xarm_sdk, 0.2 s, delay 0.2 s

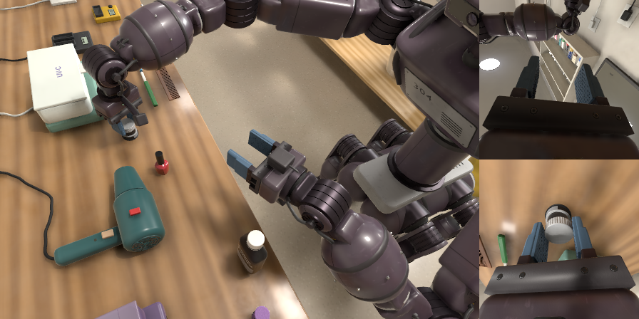R 903 -334 48, 0 0 -100, 87 50 0, 38. L 717 -49 192, 42 -91 0, 91 42 0, 54. Camera 898 238 633, -30 -50 -81, -90 43 7
right.set_servo_cartesian([903.4, -333.9, 48.3, -180.0, -0.1, 119.7])
right.set_gripper_position(340)
left.set_servo_cartesian([717.2, -49.2, 191.9, 111.2, 89.9, 46.3])
left.set_gripper_position(487)

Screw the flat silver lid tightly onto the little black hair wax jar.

right.set_servo_cartesian([903.4, -333.9, 36.7, -179.9, -0.1, 119.7])
right.set_gripper_position(12)
left.set_servo_cartesian([717.4, -49.3, 191.1, 147.5, 89.9, 82.6])
